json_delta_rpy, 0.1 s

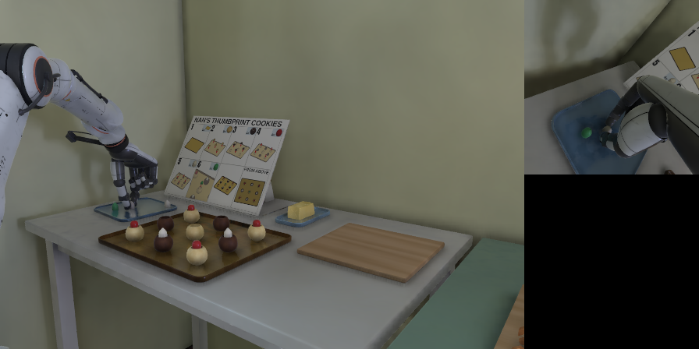R 694 449 28, 0 0 -100, 95 32 0, 4, tips 22 47 176, 23 82 178, 9 62 105, -14 57 93, -30 55 84. Base. Camera -85 -568 343, 81 56 -19, 57 -82 -1

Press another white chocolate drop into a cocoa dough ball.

{"arm": {"grip": 0.00, "thumb": {"thumb_x": 1.0, "thumb_y": -2.7, "thumb_z": 0.1}, "index": {"index_x": 0.0, "index_y": 2.4, "index_z": -1.0}}}
